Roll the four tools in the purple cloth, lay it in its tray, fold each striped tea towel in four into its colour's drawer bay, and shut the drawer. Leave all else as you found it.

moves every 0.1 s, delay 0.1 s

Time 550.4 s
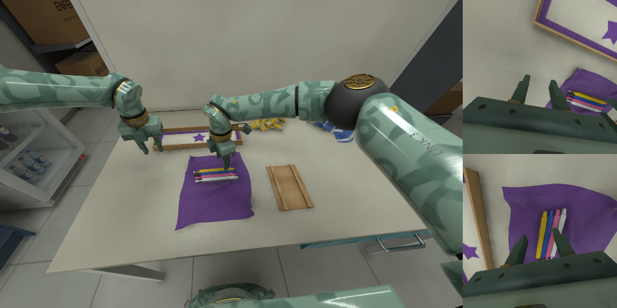C548 R492616342500600500548500412051e554537313 L431604345500600499597500524042e397521287 E494549

R509498511501482500500 L512506504500502500500
R509498511501482500497 L512506505500502500500
R509497512500482500500 L513507505500502500500
R509497512500482500497 L512508505500502500500
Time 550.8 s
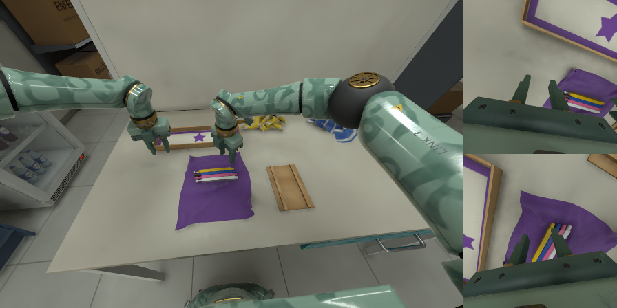C548 R496615347500600500570501428045e555536313 L436606347500600500598500521037e401524290 E494549

R508498511500483500500 L513508506
R508498510500484500500 L513508506501502499503
R507498509500486500500 L514507505501502499500
R505499508500487500496 L513506505500502500494
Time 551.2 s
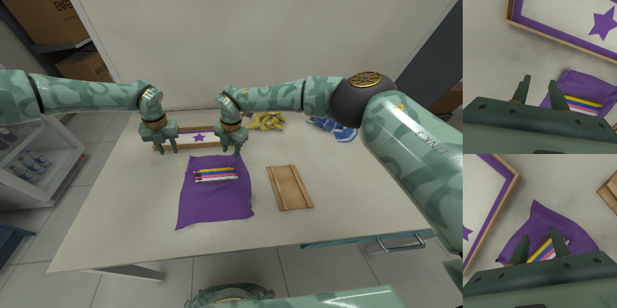C548 R500615352499600500586500448042e556536313 L441610349500600500598500518040e406527293 E494549

R504500506500488500500 L513506505500502500500
R504501506500489500500 L512506505500502500500
R504501505501489500500 L511506504500502500500
R504502505501489500497 L511506504501502500500
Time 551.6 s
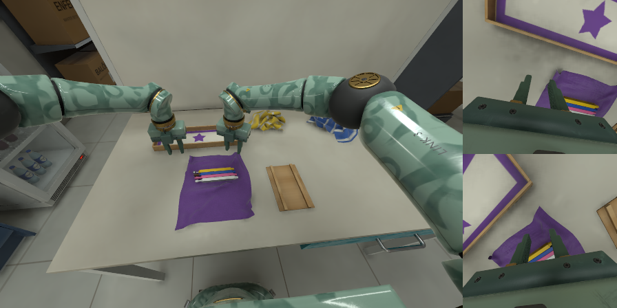C548 R502615355499600500594500465038e555537313 L447613352500600500599500515034e411529295 E494549

R505503505500489500507 L511506504501502500500
R504504505500489500500 L510506504500502500503
R503505505500490500500 L510505503
R503505505500490500500 L510504504500501500495
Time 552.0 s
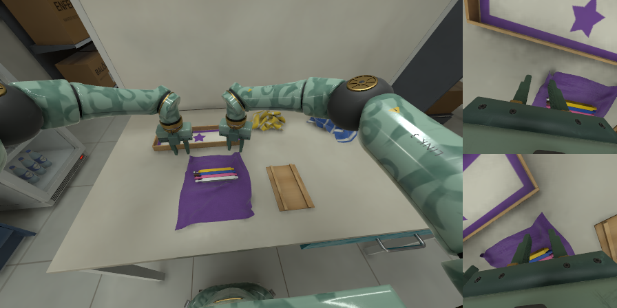C548 R504616358499600500598501481035e555538313 L451616354500600500599500513037e416532297 E494549

R503504505500491500500 L508504504501501500500
R503504504500492500497 L507504503501501500500
R502504503500493500500 L505503502500501500500
R502503502501494500500 L504502502500501500500
